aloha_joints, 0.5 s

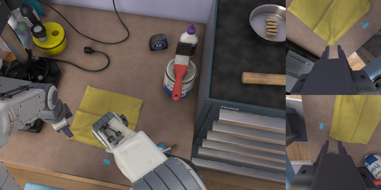R joints -45 9 132 -9 34 -38, 525 26 70, 13 0 -99, 99 0 13, 30. L joints 5 3 138 0 38 -52, 542 207 73, 0 0 -100, -73 -68 0, 27. Torso joints 556. Camera 294 -100 924, 44 10 -89, 19 -98 -1
[0.090, 0.053, 2.417, 0.008, 0.669, -0.915, 0.33, -0.781, 0.163, 2.299, -0.164, 0.588, -0.657, 0.38, 0.556]

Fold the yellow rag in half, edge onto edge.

[0.087, 0.033, 2.400, 0.009, 0.708, -1.266, 0.33, -0.737, 0.164, 2.239, -0.073, 0.684, -0.777, 0.36, 0.556]
